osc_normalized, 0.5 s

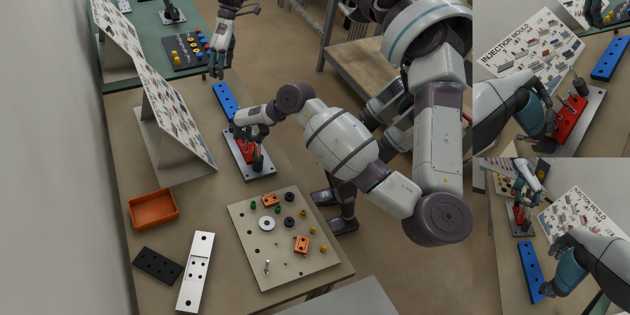R 611 -123 140, 1 -1 -100, 58 82 0, 71, tips 21 12 153, 34 103 155, 9 104 155. L 590 207 85, 7 -2 -100, -94 35 -7, 0, tips 24 -44 133, 27 -70 136, 9 -56 79. Base. Camera 756 941 885, -12 -64 -76, -98 18 0

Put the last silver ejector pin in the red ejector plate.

[0.000, 0.000, 0.000, 0.000, 0.000, 0.000, -0.20, 0.000, 0.000, 0.000, 0.000, 0.000, 0.000, 0.000, 0.000, 0.000, 0.000, 0.000, 0.000, 0.000, 0.000, 0.000, 0.84, -0.002, 0.038, 0.000, -0.007, -0.056, -0.004, 0.000, 0.000, 0.044, 0.000, 0.000, 0.000]
